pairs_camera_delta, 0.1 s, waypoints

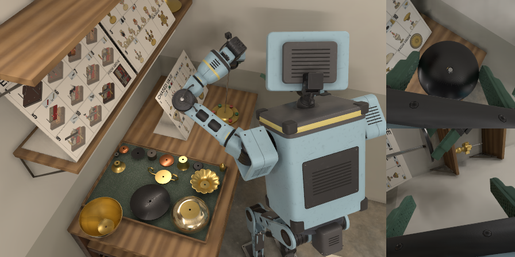R 365 -296 1526, -87 -49 0, 30 -54 -79, 110. L 175 -323 1519, -1 6 100, 100 -4 1, 87. Base. Camera 1274, -1 -67 -74

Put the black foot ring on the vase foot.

R: position x=+0 y=+0 z=+0 | L: position x=+0 y=+3 z=+4 rotation rx=-0.1 ry=+0.0 rz=+0.6 grip=-10 | base forward=+0 left=+0 turn_left=+0.0
